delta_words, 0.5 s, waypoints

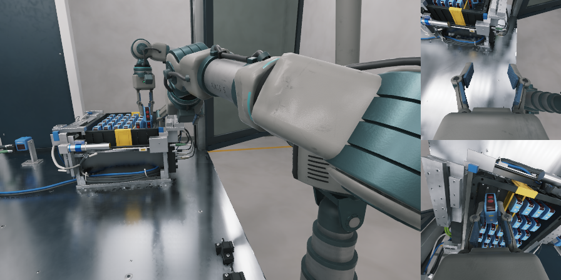R -243 145 892, 0 100 0, -89 -1 -46, 21. L -80 119 587, -22 57 79, 96 0 27, 70. Base. Camera 413, 0 28 96, 100 1 0

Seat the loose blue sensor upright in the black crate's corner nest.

R left 2 down 8 away 3 cw 15 close 21 L right 0 tipaway 0 B500500500
